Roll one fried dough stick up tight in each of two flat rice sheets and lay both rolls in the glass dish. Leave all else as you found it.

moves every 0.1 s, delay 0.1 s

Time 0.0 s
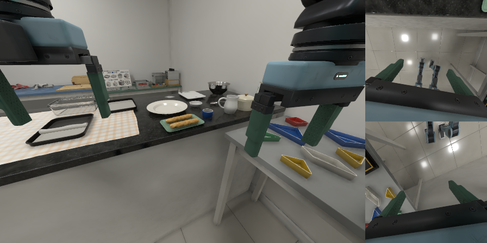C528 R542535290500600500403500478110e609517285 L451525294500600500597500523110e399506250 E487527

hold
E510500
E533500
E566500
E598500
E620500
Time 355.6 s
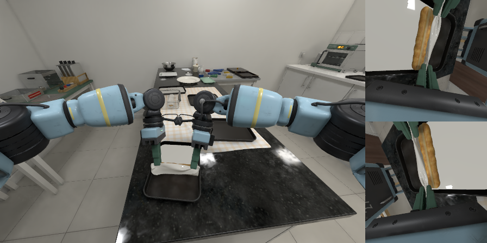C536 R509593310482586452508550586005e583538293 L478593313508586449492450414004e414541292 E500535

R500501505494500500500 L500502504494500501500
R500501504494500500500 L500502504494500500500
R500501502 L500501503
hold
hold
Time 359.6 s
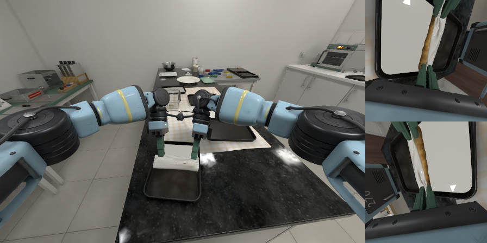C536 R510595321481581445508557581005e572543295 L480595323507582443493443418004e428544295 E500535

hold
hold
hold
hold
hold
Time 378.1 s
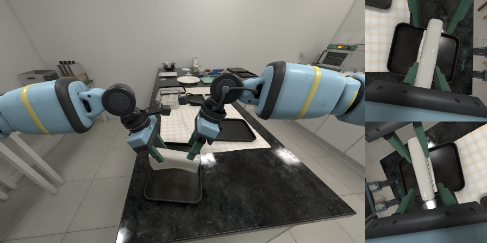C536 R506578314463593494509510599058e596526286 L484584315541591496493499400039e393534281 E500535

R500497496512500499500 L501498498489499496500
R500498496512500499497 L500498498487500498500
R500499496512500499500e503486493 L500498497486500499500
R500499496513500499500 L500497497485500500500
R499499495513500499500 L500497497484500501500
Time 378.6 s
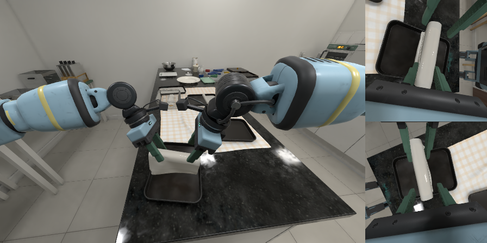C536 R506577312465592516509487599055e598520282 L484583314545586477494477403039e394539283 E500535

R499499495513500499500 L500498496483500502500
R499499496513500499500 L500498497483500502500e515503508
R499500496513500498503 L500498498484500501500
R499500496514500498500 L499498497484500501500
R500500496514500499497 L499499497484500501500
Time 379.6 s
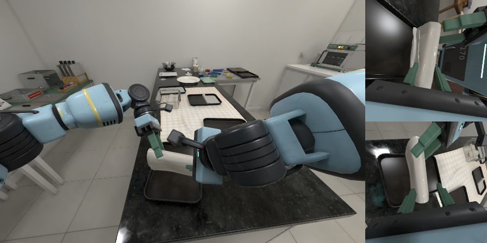C536 R505576308470574560508439579052e595510279 L483581311541563434495429430039e408545291 E500535

R500503497514500499500 L501500499493500500500
R499502498514500498500 L501499500494500500500
R499502498512500498500 L500499500495500500500
R499501499508500499500
R500500499503500500500e496498500
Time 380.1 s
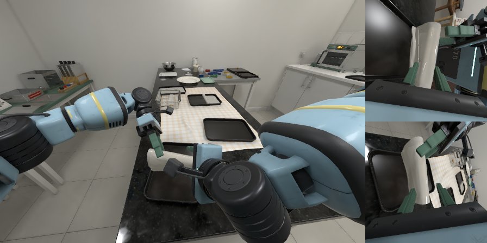C536 R505577306471558576506422562052e588511283 L484580311541555427496421439039e412548292 E500535

hold
R500500500
hold
hold
hold
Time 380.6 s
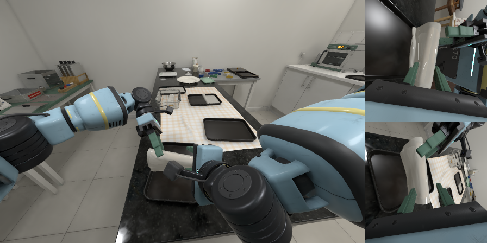C536 R505577306471557577506421561052e587510283 L484580310541555427496421438039e412548292 E500535

hold
hold
hold
hold
hold
hold
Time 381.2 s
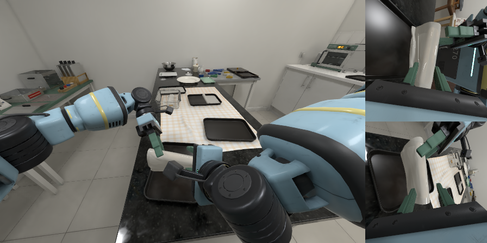C536 R505577306471557577506421561052e587510283 L484580310541555427496421438039e412548292 E500535

hold
hold
R499503501
R499507501
R499508502
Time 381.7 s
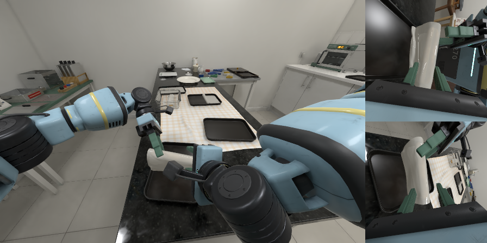C536 R505578307471557577506421561052e587511283 L484580310541555427496421438039e412548292 E500535

R498507503
R498506504
R497505505
R497504507
R497504508500500500497
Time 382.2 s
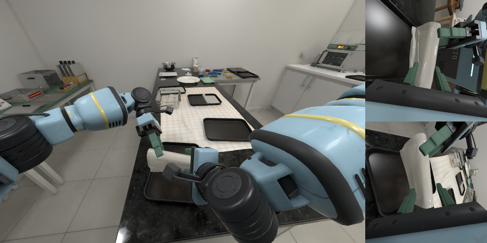C536 R503581308471557577506421561052e585514285 L484580310541555427496421438039e412548292 E500535

R498502506
R499500503500500500497
R500498502
R500497502500500500497
R501497502
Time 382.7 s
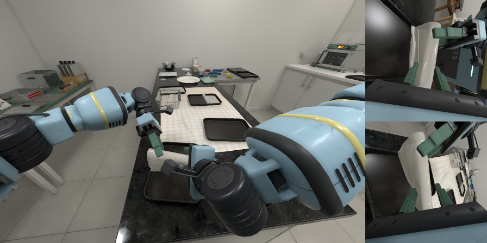C536 R503582311471558577506421561047e585515286 L484580310541555427496421438039e412548292 E500535

R501497503500500500497
hold
R500499501500500500497
hold
R500499500500500500497 L500500499
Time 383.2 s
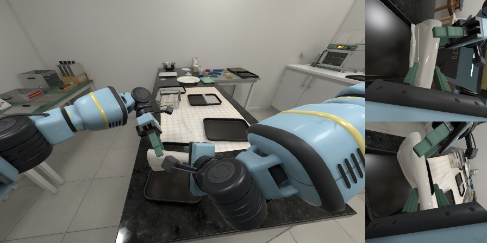C536 R503581312471558576506421562038e586514285 L484580311541555427496421438039e412548292 E500535

hold
R500500500500500500497
L500500500
R500500500500500500497
hold
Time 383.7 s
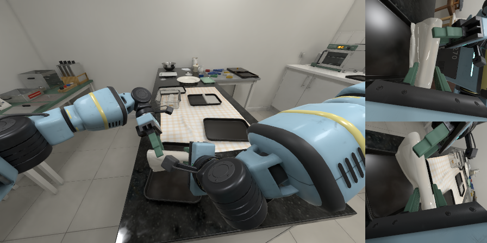C536 R503581312471558576506421562032e586514285 L484580310541555427496421438039e411548292 E500535

R500500500500500500497
hold
hold
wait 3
L500499499500500501512
L499498499500500501516
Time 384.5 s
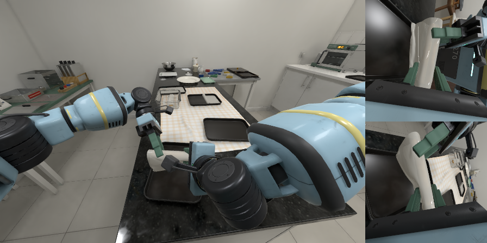C536 R503581312471558576506422562028e586514285 L484580310541555427496421438039e411548292 E500535

L498496502
L496495506
R500500500501500500497 L497495506
R500500500500500500500e500497499 L498495505502501501500
R500500499495500501500 L499496503506504503500
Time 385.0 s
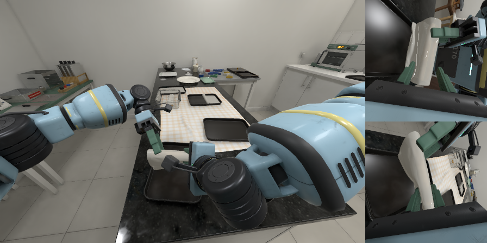C536 R503581312471558577506421561027e586514285 L482578312541555427497421438055e412547292 E500535

R499500499490500501500 L500497503510507505500e509483501
R500499500488500501500 L502498503512508507500
R500499499488500501500 L502498503513508507500
R500501499487500502500 L501499503513508507500
R500501499487500502500 L499497503513508506500
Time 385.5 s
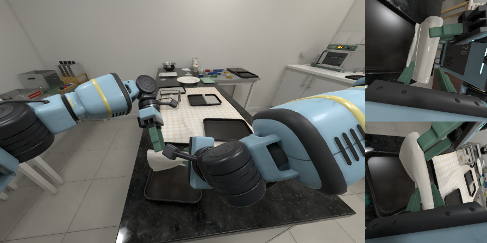C536 R503581312471569566507433574027e589513283 L482577314526571435496433426055e416539293 E500535

R500500500486500502500e508497495 L499497503514506504500
R499499499485499501500 L499498502515503502500
R499499498484499501500 L499498500516501500500
R499499499484500502500 L499497498516500499500e482484491
R500500499483501502500 L500497497516500499500
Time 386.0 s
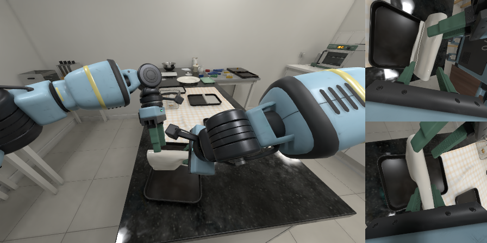C536 R503581311468584544508456589027e593512281 L482576315516588455492455411055e414532291 E500535

R500500498482500502500e503508503 L500497497516500499500
R499499498481499502500 L500496497516500498500
R499499498481500502500 L499498497516500498500
R500500498481500502500 L499499496516500498500
R500499498481500502500 L500498496516500498500
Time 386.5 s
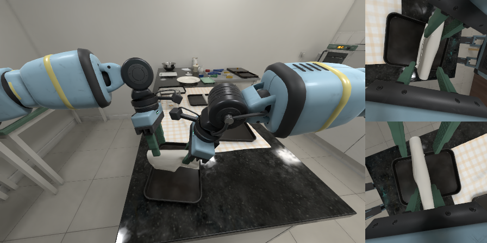C536 R502581310465593514509489599027e595518283 L482574313518597483491485402055e405525285 E500535

R500499498481500502500 L500499497516500498500
R500499498481500502500 L500499498516500499500
R500498498481500502500 L500500498516500499500
R500498499482500502500 L499500498516500499500
R499498499483500502500 L499500497516500498500e489493490
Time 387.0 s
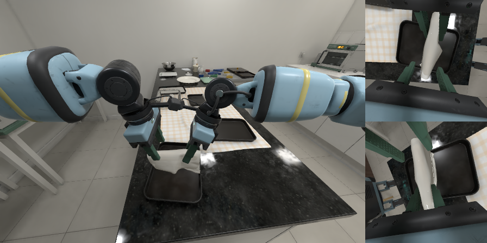C536 R502580309462590480509525596027e593527287 L482574312521597514491516402055e397522280 E500535

R499499499483500501500 L499500496516501498500
R500499499484500501500e490511506 L499501496516501499500
R500499499485500502500 L500501498516500499500
R500499499486499502500 L500501498516500499500
R500498499486499501500 L500501498516500498500e497497497
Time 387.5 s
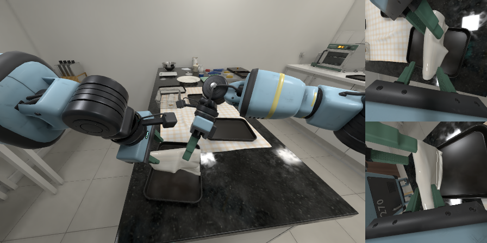C536 R502578308459579454508554584027e588533291 L482573310524588542492545411055e393519276 E500535

R500499499487500501500 L501501499516500498500
R500499499488500501500 L501501499516500498500
R501500500488500501500 L501502500515500499500
R500499500489500501500 L500500501515500499500
R500499500493500501500 L500500500514500499500
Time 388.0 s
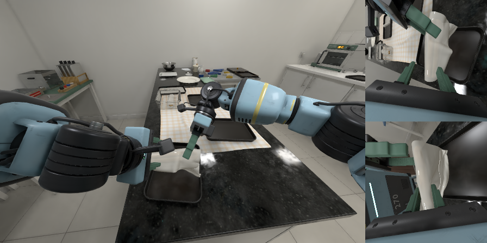C536 R502578308458564436506572569027e583540293 L482574310526570566493570429055e392520276 E500535

L501501500510500499500
hold
L500501501501500500500
hold
hold
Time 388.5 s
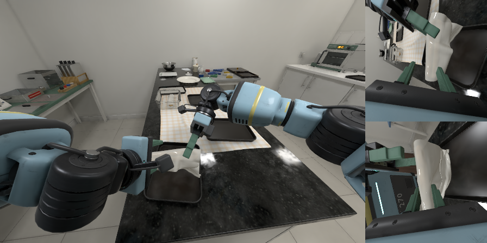C536 R502578309458560432506576564027e582542294 L482574310527560576494580440055e393522278 E500535

R500500501 L500501501500500500504
R500501502
R500502503499500502500
R499502502500502504500
R499501501500504506500
R500500500500505507500
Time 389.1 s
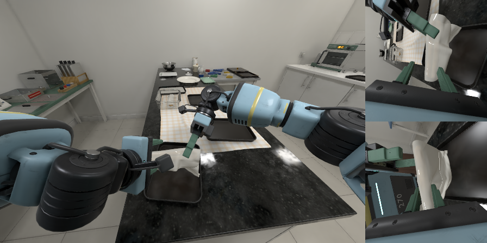C536 R502579310456559433505577564027e582543294 L482575310527560576494579440059e393522278 E500535

R501499500500505507500 L500501500
R500497500501505507500 L500502501
R500498500501504506500 L501503502
R500499500500503504500 L501503503
hold
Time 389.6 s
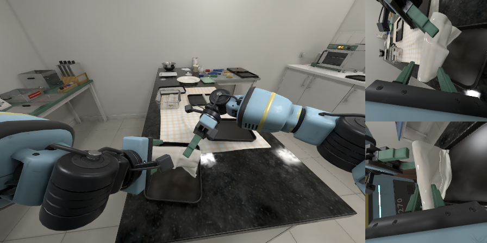C536 R502578310443554438501576565027e590546292 L482575311527560576494579440059e393523278 E500535

R500500501
hold
hold
hold
hold
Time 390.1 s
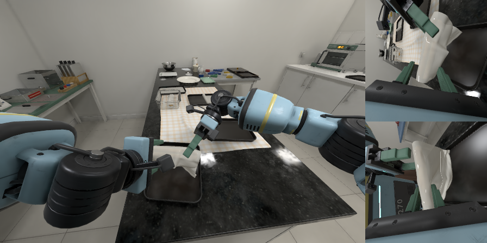C536 R502578310442553438501577564027e590547291 L482576311527560576494579440059e393524278 E500535

hold
hold
hold
hold
L501502502
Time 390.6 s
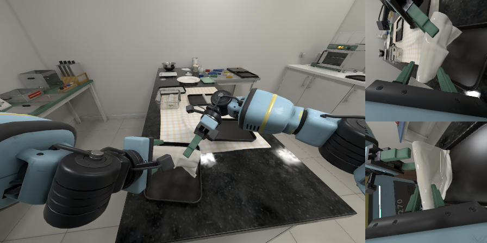C536 R502578310442553438501577564027e590547291 L482576311527560576494579440059e393524278 E500535

L502505504499501499500
L502506505
L501506506500500500497
L502506505e503501503
L502506504
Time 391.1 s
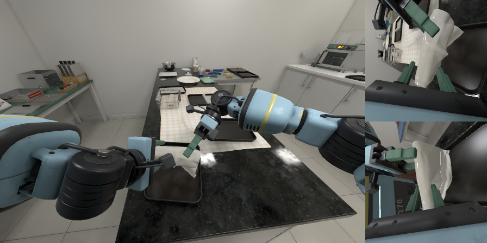C536 R502578310442553438501577564027e590547291 L483579313528560575494579439056e393526279 E500535

hold
hold
hold
L500500500500500500497
hold
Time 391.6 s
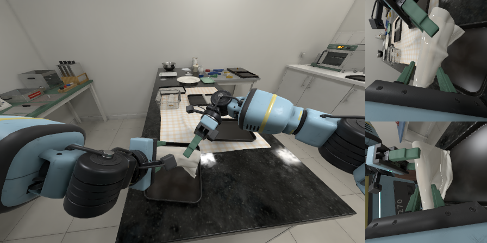C536 R502579310442553438501577564027e590547291 L483580314528560575494579439056e394526280 E500535

L500500500500500500497
hold
L500500500500500500497
hold
L500500500500500500497
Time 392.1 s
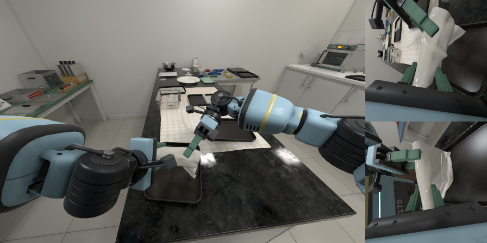C536 R502579310442553438501577564027e590547291 L483580314528560575494579439046e394526280 E500535

hold
L500500500500500500497
hold
L500500500500500500497
hold
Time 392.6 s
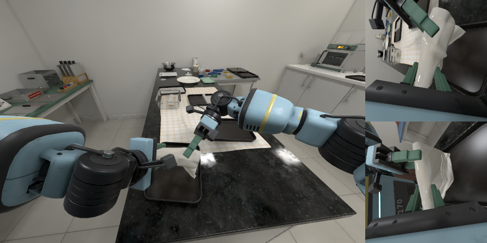C536 R502579310442553438501577564027e590547291 L483580314528560575494579439039e394526280 E500535

L500500500500500500497
hold
hold
hold
hold
hold
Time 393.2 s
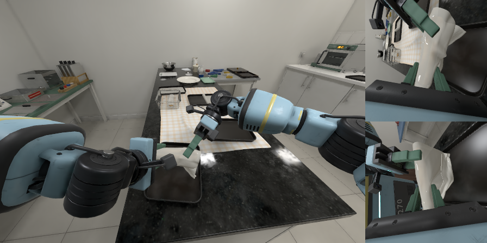C536 R502579310442553438501577564027e590547291 L483580314528560575494579439038e394526280 E500535

R500499499500500500516
R501497499500500500531
R504493501
R508491504
R510492508500497496500
